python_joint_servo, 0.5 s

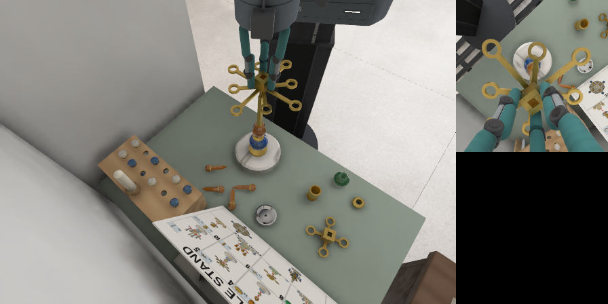R joints -42 82 11 123 -14 53 -26, 393 -75 317, 0 0 -100, 46 89 0, 32. Torso joints 877. Base. Camera 792 -33 706, -48 -17 -86, -21 97 -7
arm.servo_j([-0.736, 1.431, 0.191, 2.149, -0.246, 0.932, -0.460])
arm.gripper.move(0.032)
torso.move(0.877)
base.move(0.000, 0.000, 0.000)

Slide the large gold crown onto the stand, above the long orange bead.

arm.servo_j([-0.740, 1.437, 0.220, 2.167, -0.229, 0.876, -0.455])
arm.gripper.move(0.027)
